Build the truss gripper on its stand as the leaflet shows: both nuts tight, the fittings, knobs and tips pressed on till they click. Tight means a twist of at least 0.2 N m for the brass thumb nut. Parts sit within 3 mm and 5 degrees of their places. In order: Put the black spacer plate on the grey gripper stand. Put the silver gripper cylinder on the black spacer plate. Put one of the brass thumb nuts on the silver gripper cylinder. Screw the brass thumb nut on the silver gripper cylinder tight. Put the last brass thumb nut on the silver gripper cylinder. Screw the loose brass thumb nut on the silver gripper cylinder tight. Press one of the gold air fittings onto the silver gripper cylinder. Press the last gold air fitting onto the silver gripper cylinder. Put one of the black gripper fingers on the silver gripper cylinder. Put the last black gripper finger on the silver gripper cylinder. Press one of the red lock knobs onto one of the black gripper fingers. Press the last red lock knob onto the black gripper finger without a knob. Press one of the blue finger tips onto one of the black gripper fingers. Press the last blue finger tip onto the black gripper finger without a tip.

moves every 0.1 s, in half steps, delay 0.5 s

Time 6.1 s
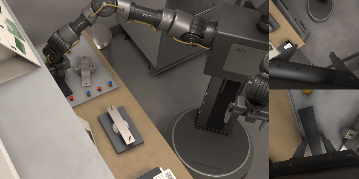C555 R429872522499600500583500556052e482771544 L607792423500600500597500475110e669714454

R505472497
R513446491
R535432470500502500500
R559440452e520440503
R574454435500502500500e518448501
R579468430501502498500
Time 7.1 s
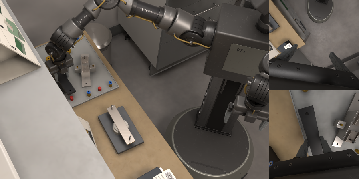C555 R436861517499600500584501555039e485761545 L607792423500600500597500475110e669714454

R589478425501504498500
R588482427499504498500e505482460
R590482427
R588480427499502498500
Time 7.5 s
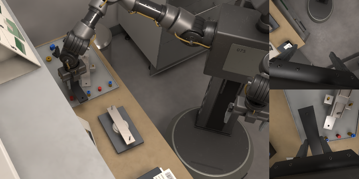C555 R454855500499600500585501553039e487754544 L607792423500600500597500475110e669714454

R589482425499504498500
R585484426
R580484428500502500500
R574484435500502500500
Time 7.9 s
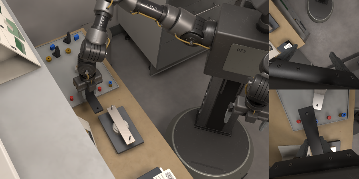C555 R471851486499600501586500551039e488751536 L607792423500600500597500475110e669714454

R568492442
R556504453499502498500
R536518468
R517526482
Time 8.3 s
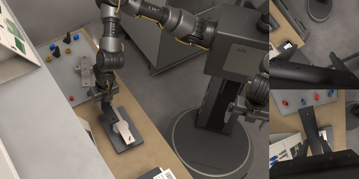C555 R488848471500600500587500549039e491746523 L607792423500600500597500475110e669714454

R504520493
hold
hold
hold
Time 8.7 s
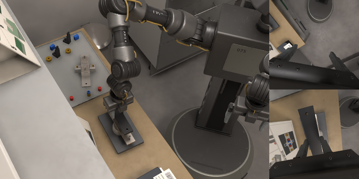C555 R501847460500600501588500548039e495743511 L607792423500600500597500475110e669714454

hold
R502502501
R501504502
R501508502
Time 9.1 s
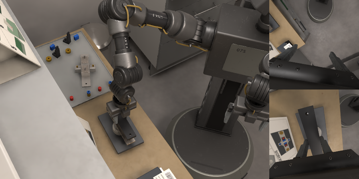C555 R502851459500600500588500548039e494745510 L607792423500600500597500475110e669714454

R502508501
R500508500
R500508500
R500512500
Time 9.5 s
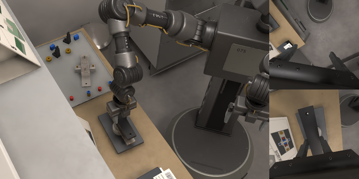C555 R502851459500600500588500548039e494745509 L607792423500600500597500475110e669714454

R500512500
R500510500499500502500
R500508500
R500506500
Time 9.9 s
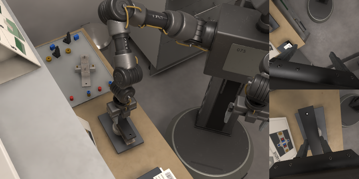C555 R502853459500600500588500547039e494746509 L607792423500600500597500475110e669714454

hold
hold
hold
R500500500
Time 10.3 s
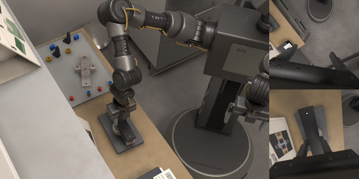C555 R502855459500600500588500548039e493747508 L607792423500600500597500475110e669714454

R500502500
R500506500
R500508500
R500510500
R500510500
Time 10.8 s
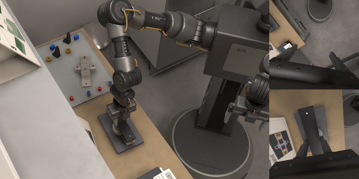C555 R502856459499600500588501547039e493748508 L607792423500600500597500475110e669714454

R500508500
R500508500
R502508501
R502510501
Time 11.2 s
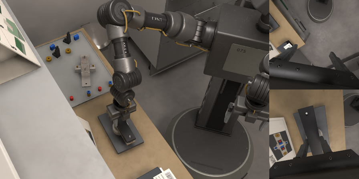C555 R502858459499600500588500547039e493749507 L607792423500600500597500475110e669714454

R502508501
R500504500
hold
hold
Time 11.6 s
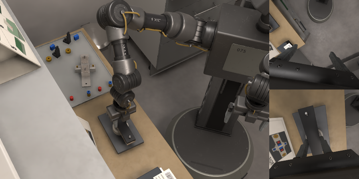C555 R502860459499600500588501547039e493750506 L607792423500600500597500475110e669714454

R500500500
hold
hold
R500500500
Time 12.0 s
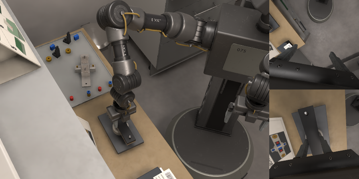C555 R502860459499600500588501548039e492750506 L607792423500600500597500475110e669714454

R500500500500500500514
R500500500500500500509
hold
hold
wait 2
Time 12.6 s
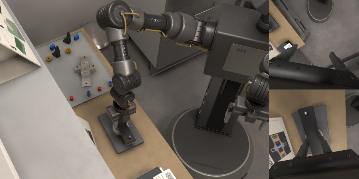C555 R502860459499600500588501548039e493750506 L607792423500600500597500475110e669714454

R496482514500502500500
R492468529
R486468560500506500500
R481480586500508500540
R475490605500512500540
R472494609500512500540
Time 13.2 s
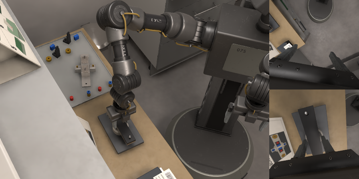C555 R502860459499600500588500547048e492750507 L607792423500600500597500475110e669714454

R470498608502514501540
R467500605502514501540e502520615
R461502603502516501533e515502604
R454502601502516501500e528482588
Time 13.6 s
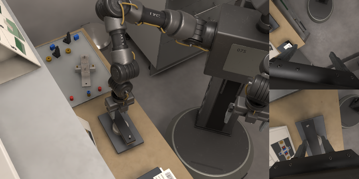C555 R499855472499600500590501543048e489750526 L607792423500600500597500475110e669714454

R444500599502516501500
R436498597502516501500
R432498589500516500500
R430500582500514500500
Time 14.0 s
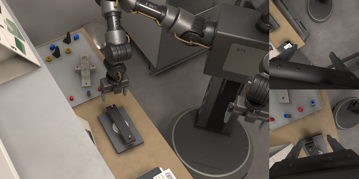C555 R492854493500600499594500535098e488754549 L607792423500600500597500475110e669714454

R429498578502514501500
R431496577502512501500
R437494570501510502500
R445494564499508502500
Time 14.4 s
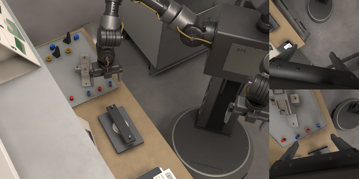C555 R481854512500600500597500524110e495749563 L607792423500600500597500475110e669714454

R457496552500506500500
R471498540
R483498522
R494498507
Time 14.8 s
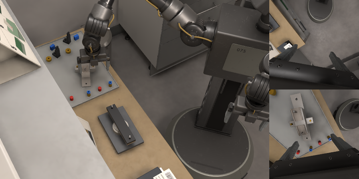C555 R467854528501600500599499516110e499748569 L607792423500600500597500475110e669714454

hold
hold
hold
R500518500
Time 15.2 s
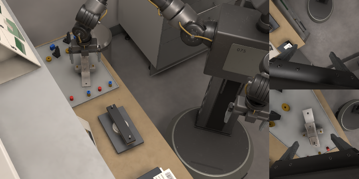C555 R459854538501600500599499512110e499747570 L607792423500600500597500475110e669714454

R498536499
R499552498
R499556498
R500554500
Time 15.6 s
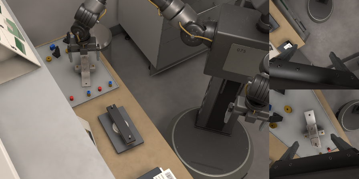C555 R459853538500600500599500512110e499747570 L607792423500600500597500475110e669714454

R499546502
R501534502
R502524501
R502514499
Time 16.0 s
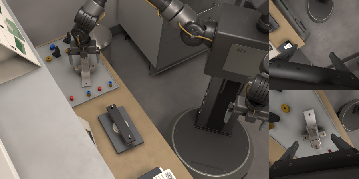C555 R458861538501600500599499512110e496753569 L607792423500600500597500475110e669714454

hold
hold
R499498502499500502474
hold
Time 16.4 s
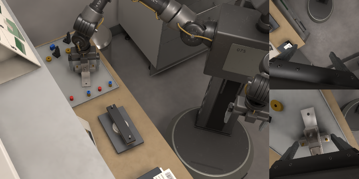C555 R458870538500600500599500512110e493758569 L607792423500600500597500475110e669714454

hold
hold
hold
hold
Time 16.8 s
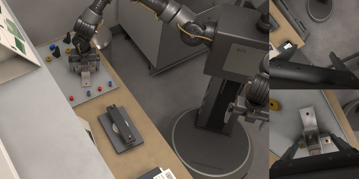C555 R458871538500600500599500512110e493758569 L607792423500600500597500475110e669714454

hold
hold
R502472499
R505442495500498500500
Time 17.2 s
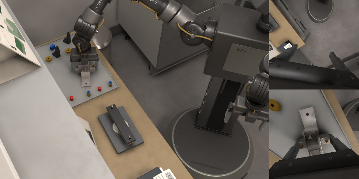C555 R458871538500600500599500512096e493758569 L607792423500600500597500475110e669714454

R512410485500496500500
R525396469500492500500
R533402447500490500500
R539420426500488500500
R546452409501488498500
R550472400500488500500
R557486397500486500500
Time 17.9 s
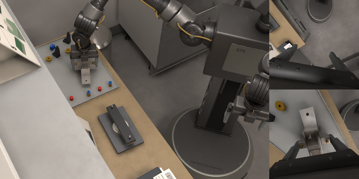C555 R460859536500600500599500514096e498749570 L607792423500600500597500475110e669714454

R559488398500486500500
R561490397501486498500e475504433
R560494396498486499500e477504425
R558494394498486499500e481500416
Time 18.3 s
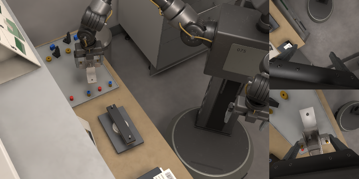C555 R468846521500600500598500522096e499744564 L607792423500600500597500475110e669714454

R558494394498486499500e488494408
R556492395498486499500e498486400
R555490397498488499500e508480396
R554490403498490499500e517478399
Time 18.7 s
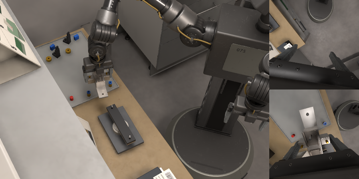C555 R479844501500600501595500531096e494745551 L607792423500600500597500475110e669714454

R552492408498490499500
R546504421498490499500
R535512439
R521522462500496500500
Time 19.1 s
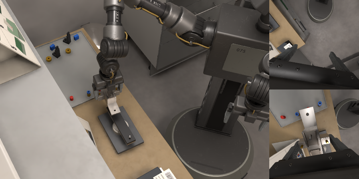C555 R490844480500600501592500540096e493742531 L607792423500600500597500475110e669714454

R508524479
R502516492
hold
hold
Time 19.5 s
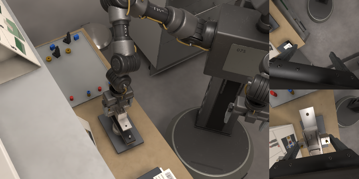C555 R500845463500600501589500546096e496740514 L607792422500600500597500475110e669714454

hold
hold
R500498500
R499502502
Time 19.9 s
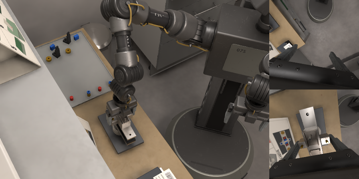C555 R502849459500600501588500547096e497742509 L607792422500600500597500475110e669714454

R501504502498498499500
R501506502
R502506501
R502508501
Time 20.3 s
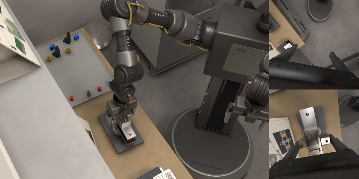C555 R502849459500600501588500547096e496742509 L607792423500600500597500475110e669714454

R502508499
R502508499
R502508499
R502508499
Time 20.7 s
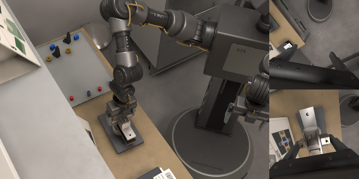C555 R502851459500600500588500548096e496743509 L607792423500600500597500475110e669714454

R502506499
R502496501
hold
R501496498
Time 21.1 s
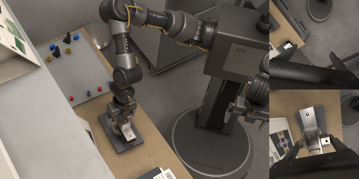C555 R502853459500600500588500548096e495744508 L607792423500600500597500475110e669714454

hold
hold
hold
hold
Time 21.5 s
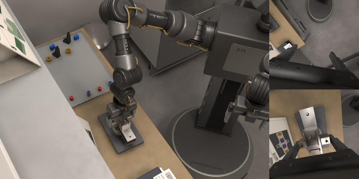C555 R502854459500600500588500547096e495745508 L607792423500600500597500475110e669714454

R502494499
R502494499499502502500
hold
hold
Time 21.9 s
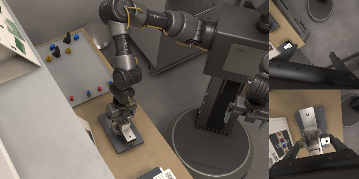C555 R502854459500600500588500548096e495745508 L607792423500600500597500475110e669714454

R504500499
R504504499
hold
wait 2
R502502499501500498500
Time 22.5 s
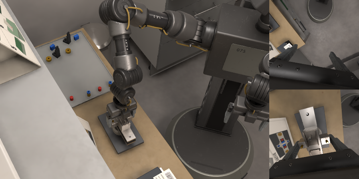C555 R502854459499600500588501547096e495744508 L607792423500600500597500475110e669714454

R502498499
R502492499503498497500
hold
R501492496
R501498496
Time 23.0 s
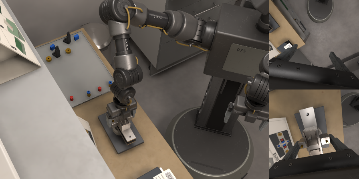C555 R502854459499600500588501547096e495745508 L607792423500600500597500475110e669714454

R501502496
R501504498
hold
hold
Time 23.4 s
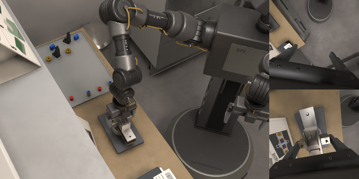C555 R502853459501600501588499547096e495744507 L607792423500600500597500475110e669714454

R501502498500500500500
R503498497
R503494497499500502500
hold
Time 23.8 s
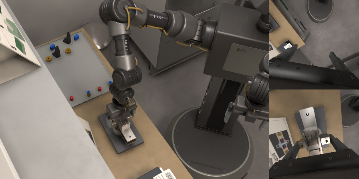C555 R502854459501600501588499547096e495745507 L607792423500600500597500475110e669714454

hold
R503498497
R503502497
hold
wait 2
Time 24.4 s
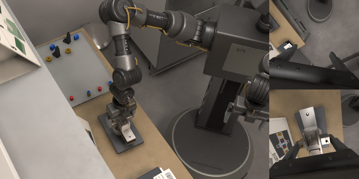C555 R502854459500600501588499547096e495745507 L607792423500600500597500475110e669714454

R503500497
R505496497
R505494497
hold
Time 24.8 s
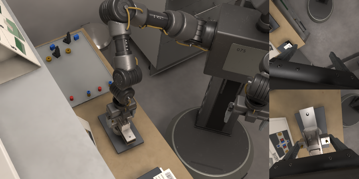C555 R502854459500600500588500547096e495745507 L607792423500600500597500475110e669714454

R505496497
R504500499
R504502499
hold
hold
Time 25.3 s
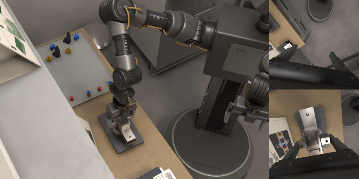C555 R502854459500600500588500547096e495745507 L607792423500600500597500475110e669714454

hold
R504496499501500498500
R505494497
hold
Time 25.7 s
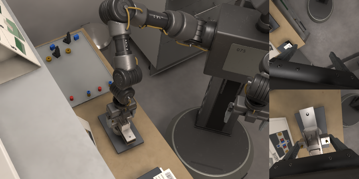C555 R502854459500600500588500547096e495745507 L607792423500600500597500475110e669714454

hold
R503498497
R505502497
hold
hold
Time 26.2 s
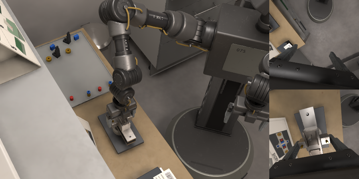C555 R502854459501600501588499547096e495745507 L607792423500600500597500475110e669714454

hold
R503500497
R503496497
R501492496
hold
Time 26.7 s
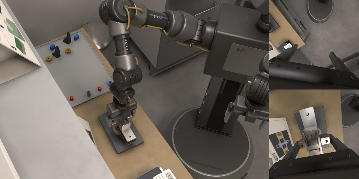C555 R502854459500600500588500547096e495745507 L607792423500600500597500475110e669714454

hold
R503498497
R503502497
hold
hold
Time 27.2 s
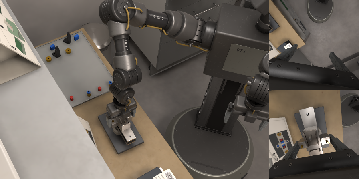C555 R502854459501600501588499547096e495744507 L607792423500600500597500475110e669714454

hold
R503498497
R503494497
R503492497498500499500
